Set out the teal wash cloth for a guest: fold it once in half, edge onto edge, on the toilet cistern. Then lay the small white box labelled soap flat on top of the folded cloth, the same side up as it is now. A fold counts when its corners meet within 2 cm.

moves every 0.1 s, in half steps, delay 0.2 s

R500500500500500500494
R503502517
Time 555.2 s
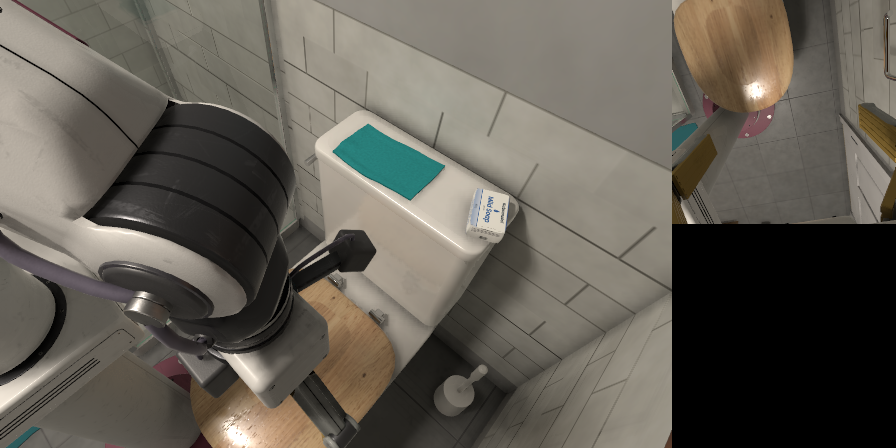C556 R485602275500600500572500430144

R505506545501500499485
R510512579501498496500
R512516606504498493491
R514518623504498493500
R516520630506498492491
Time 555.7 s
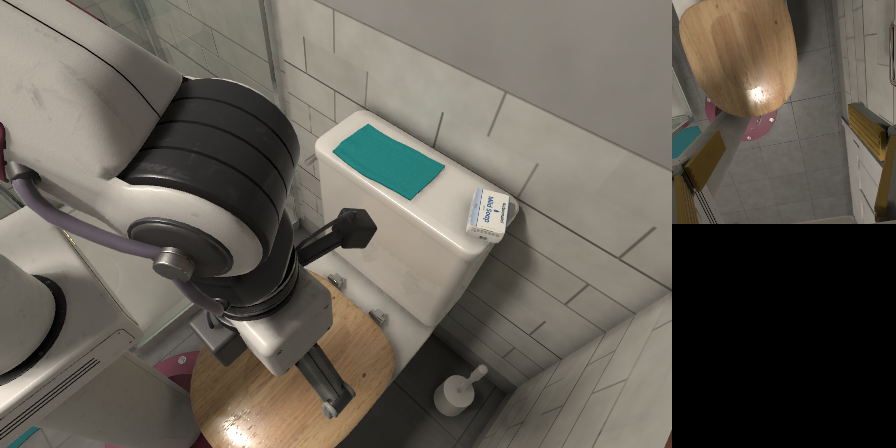C556 R486603280501600500572499430129

R517520635506498492500
R516522636507498493491
R516520636507498493500
R516520636507498493491
R517520637506498492500
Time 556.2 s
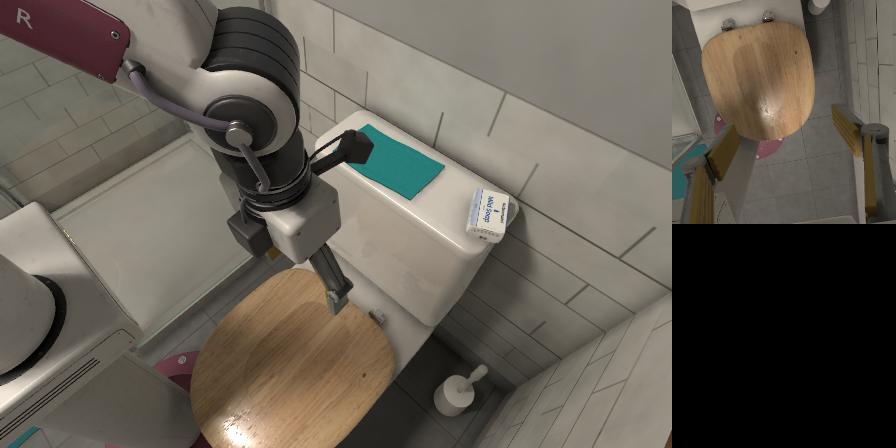C556 R489607306506600502573497431101

R517522637506498492491
R517520637507498493500
R517520637507498493490
R517520637507498493500
R517520637506498492491
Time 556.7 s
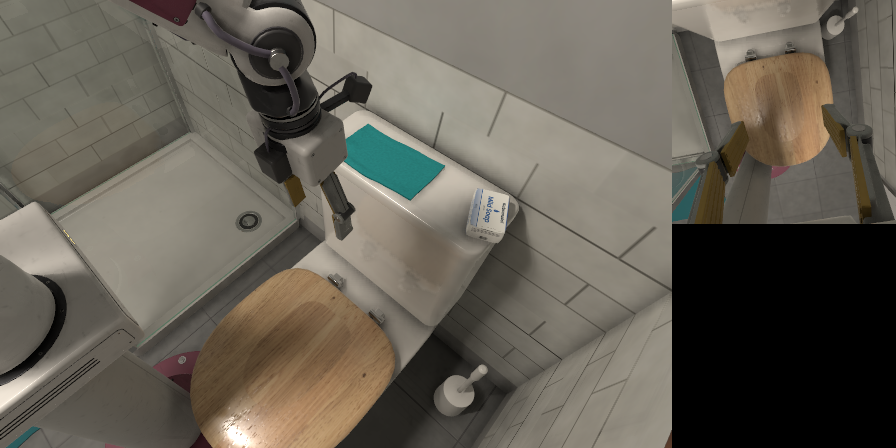C556 R493611337512599506573495432078

R516520636506498492500
R517520637509498492492
R517520637509498492500
R518522636507498493490
R518520636506498492500
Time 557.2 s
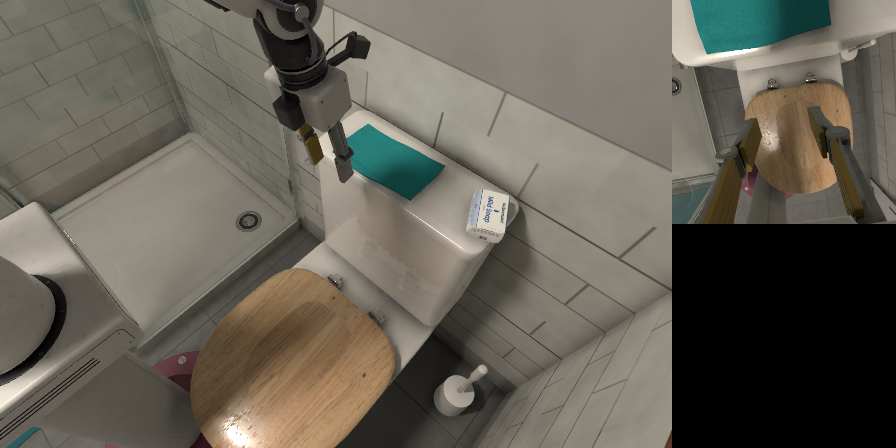C556 R497616364517598509574494433054

R518522636506498492488
R517526635507498490500
R520538632507498490500
R521552616
R524566596504498496500
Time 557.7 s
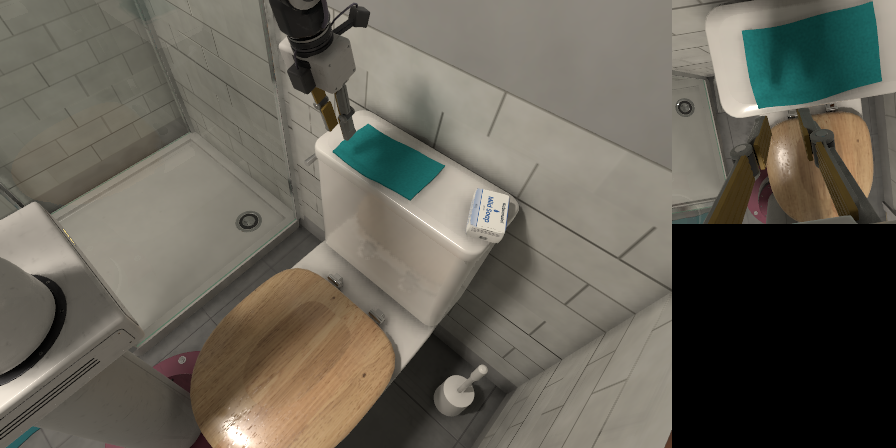C556 R501620392522597513574492433032

R523570567
R521566541
R514548520
R508528509
hold
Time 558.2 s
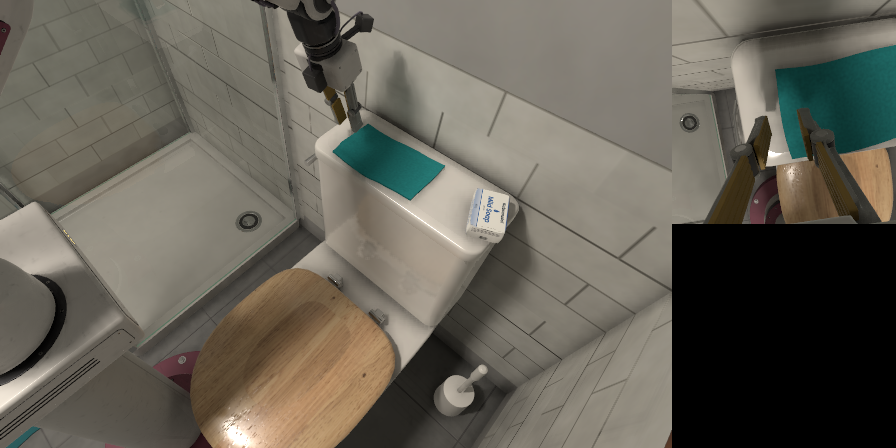C556 R506633408524596514575491434032

hold
hold
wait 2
R503504500
R504510501
R506514503
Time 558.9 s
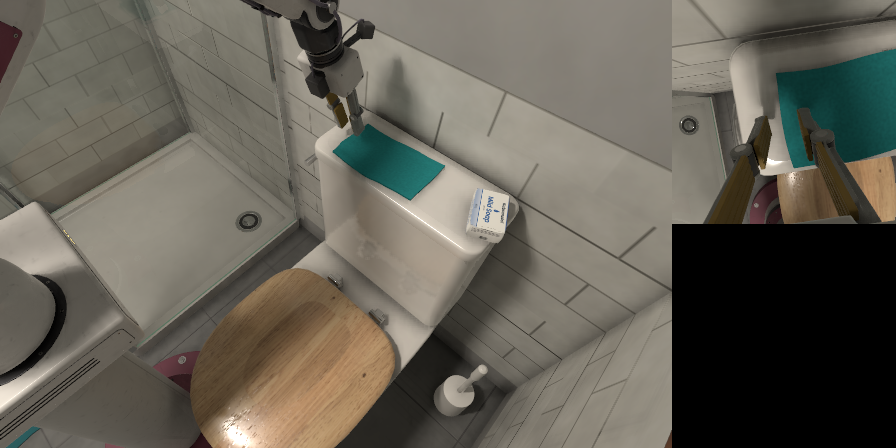C556 R507635409524596515575491434032

R506514503
R504512501
R506514500
R503514500
R503516500
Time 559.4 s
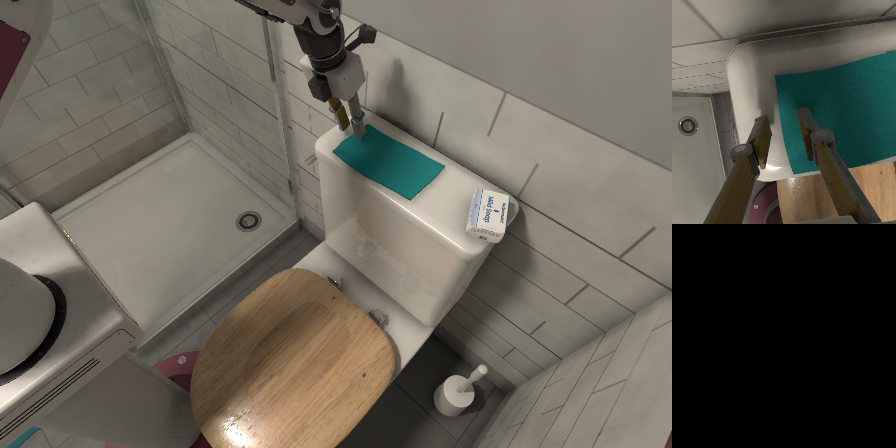C556 R508637409524596515575491434032

R500514500
R500516500
R500514500
R500516500
R500500500
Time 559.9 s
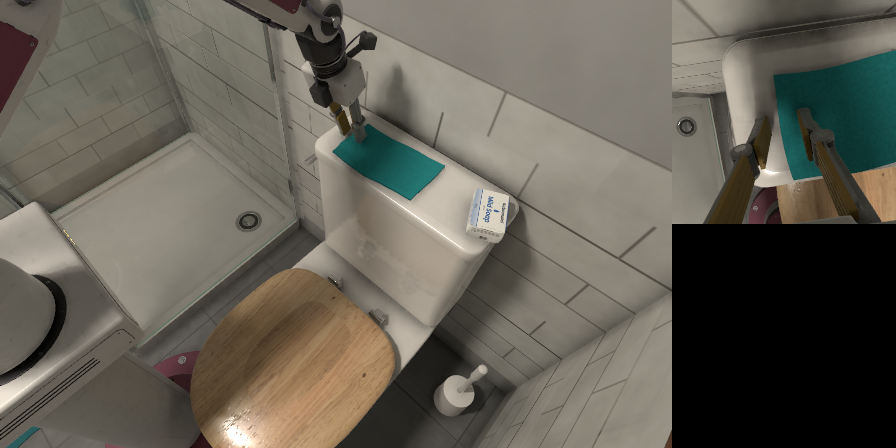C556 R508641409524596515575491434032

hold
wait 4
R504502499500500500493
R506502497500500500484
R509504494
R509504492500500500477
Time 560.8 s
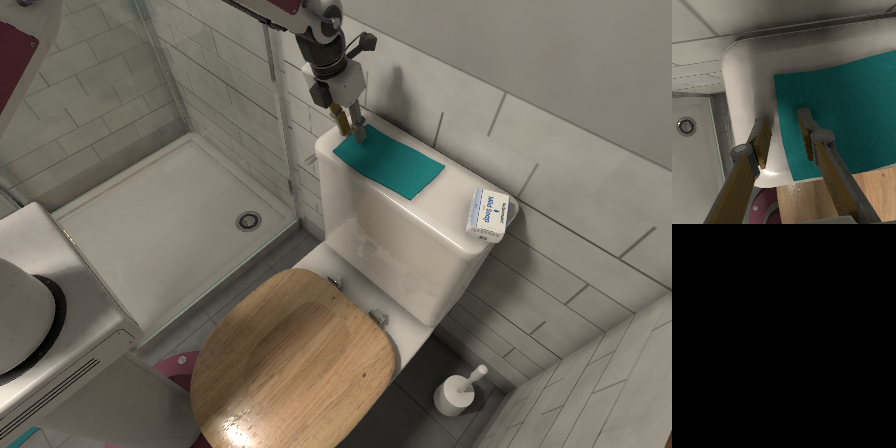C556 R508641409524596515575491434032

R509504492
R507504493500500500495
R509504494
R509504494
hold
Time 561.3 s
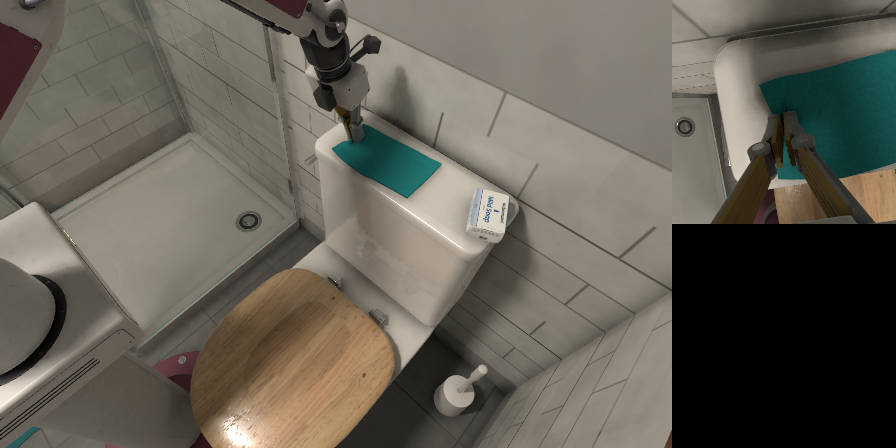C556 R510641408524596515575491434003

hold
hold
hold
R503482494504500499500
R509460489506500497500
R523436478511500500500
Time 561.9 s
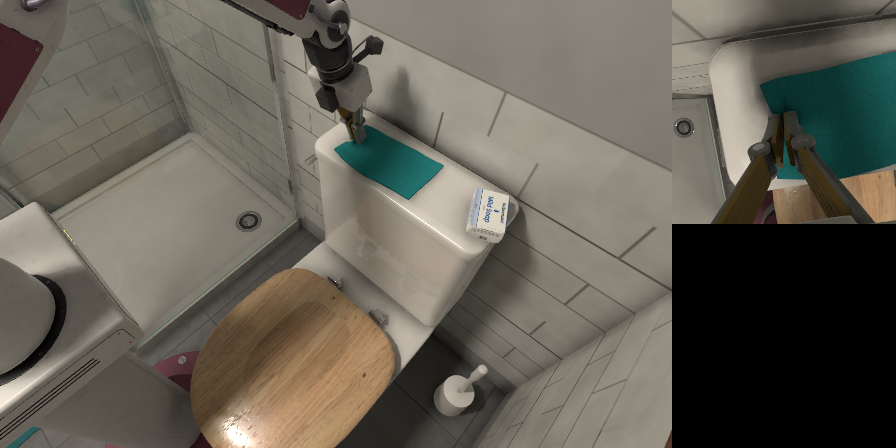C556 R511641407524596515575491434003

R536424468511500506500
R553426454513500510500
R563436447514498514500
R573452440514498517500
R577470436515500519500
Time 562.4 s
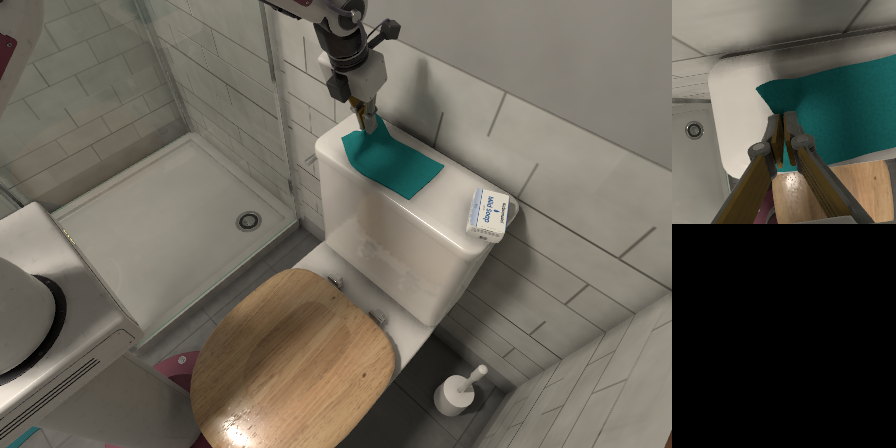C556 R517629401523595522575497434003

R574486439515500519500
R566496444514500514500
R543502464510500510500
R523502480
hold
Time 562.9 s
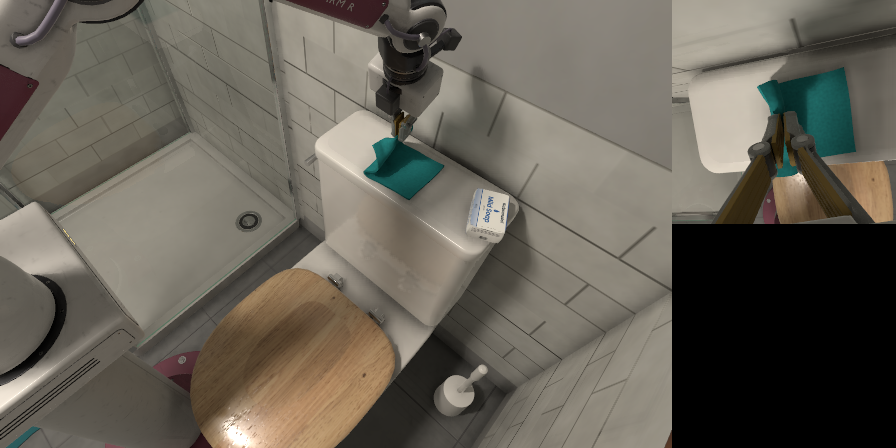C556 R530624390512594531575512434003

hold
hold
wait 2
R517514483510502504500
R534532469517502506500
R549556455520504509500
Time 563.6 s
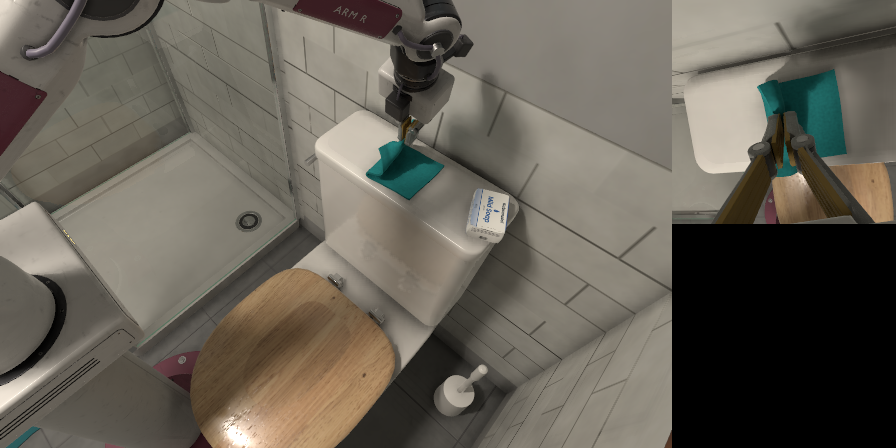C556 R533624387510594533574515435003

R547568459517502509500
R534568469510502507500
R523558480506500506522
R510536490
R504516496
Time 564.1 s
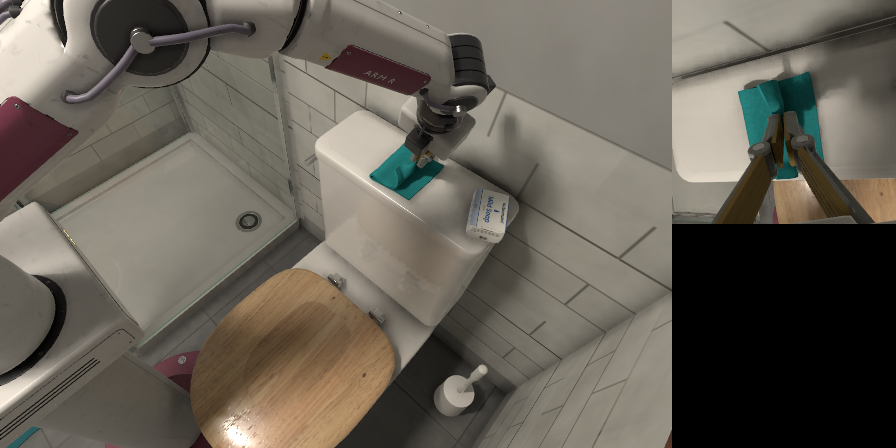C556 R540634380506591542572525435003

hold
hold
hold
hold
hold
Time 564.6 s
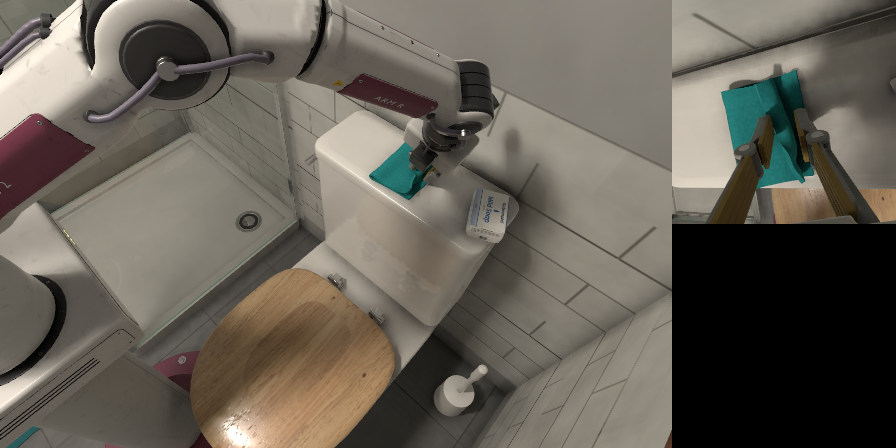C556 R542638379505590543572526436025

R500486494497514497500
R500474486496526496500
R502462479492538494500
R504462476492542494500
R509462475492542494500
R514464472492542494514
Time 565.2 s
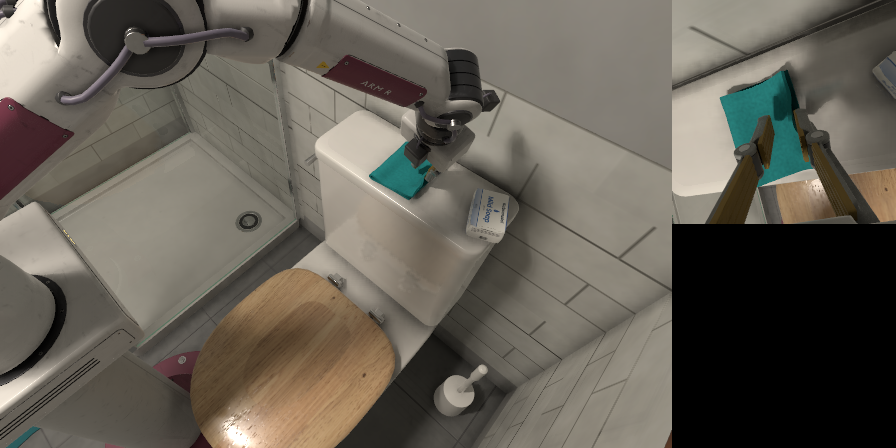C556 R542634377513591539563523426025

R519472470490542496500
R519480473490544496528
R521490473490544496500
R526492475492542494540
R530494473490542493500
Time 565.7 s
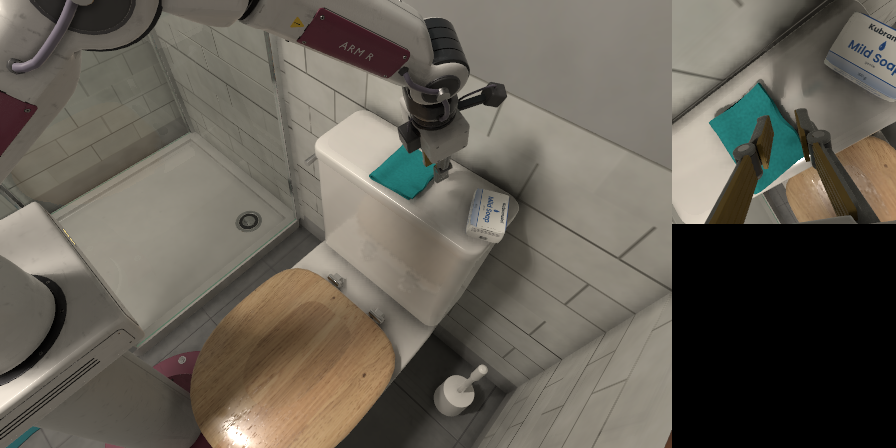C556 R545628371526593527538516409035

R533494471490542493513
R534496469489544494500
R534496466490544496514
R536496468490542496500
R534496466492542494514
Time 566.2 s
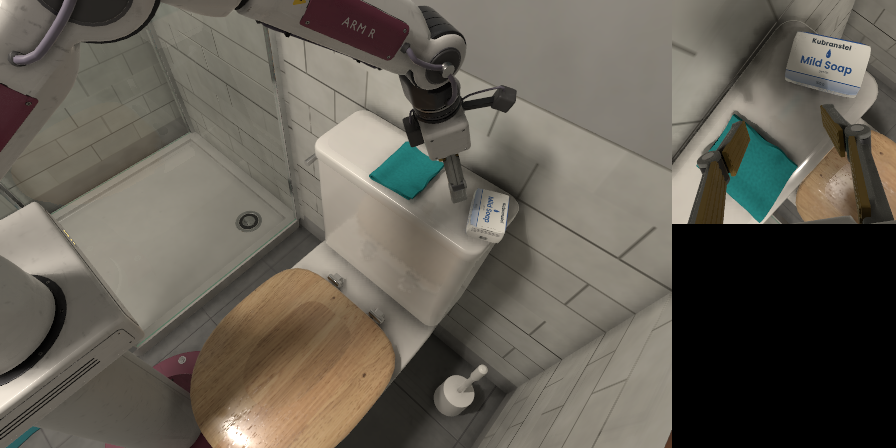C556 R551627365535593512510509401084

R536498468490542493500
R534496466490544493514
R536496468490542493500
R531496469492540494500
R521498479493528496500
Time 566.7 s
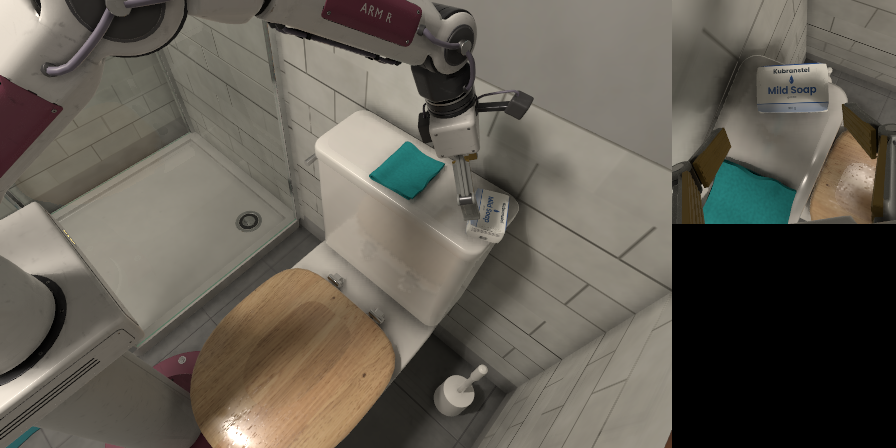C556 R558626358540592495480503402120

R511500489
hold
hold
hold
R507516499501498501500
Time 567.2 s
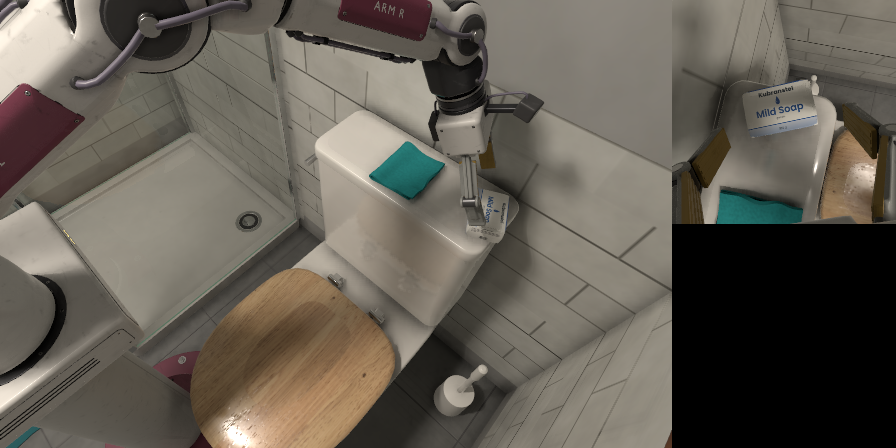C556 R561626355540590485465500406120

R516534499501496501500
R524552496500496503500
R527556496500494503500
R527552496
R523544497501496501500
R516532499
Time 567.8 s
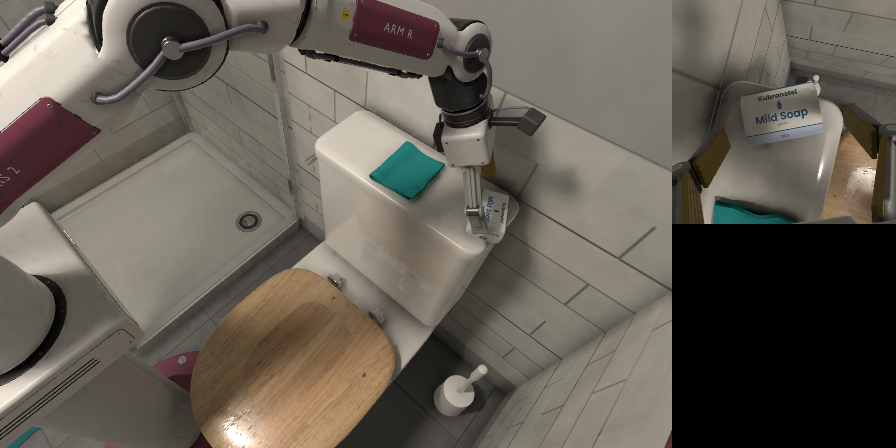C556 R564633354539591486467500406120

R510520499500498500460
R504510499500498500460
R503504500500500500460
R500502500501500499460
R500500500500500500460
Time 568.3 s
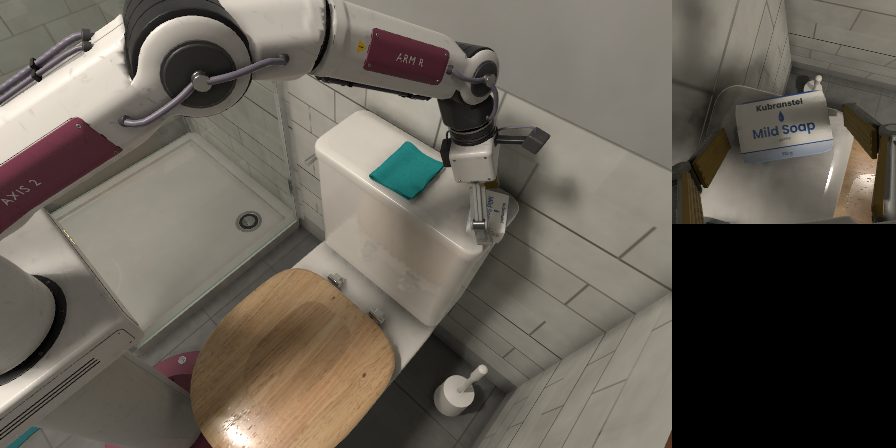C556 R567639354538591487469500405118

R500502500500500500490
R500502500500500500490
R500502500500500500490
hold
hold
hold
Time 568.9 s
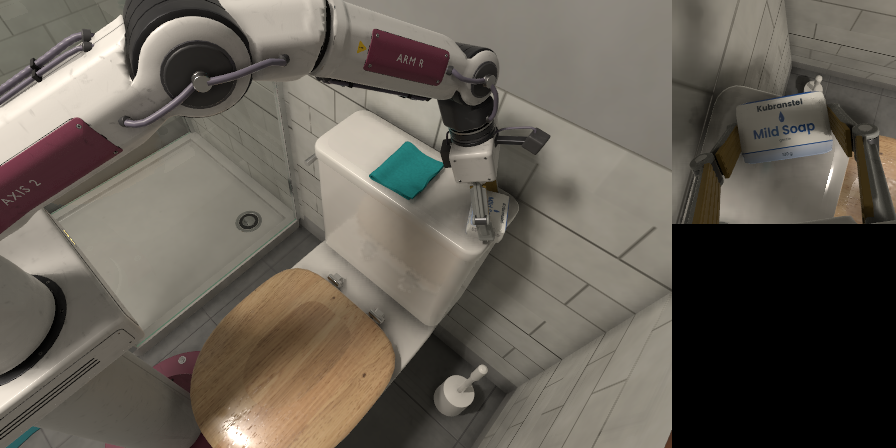C556 R567639354538591487469500405090

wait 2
R494476506
R489456511500498500500
R481448518501488499500
R476462521500474500500
R469480525500464500500
R466492531500458500500
R460496536500456500500
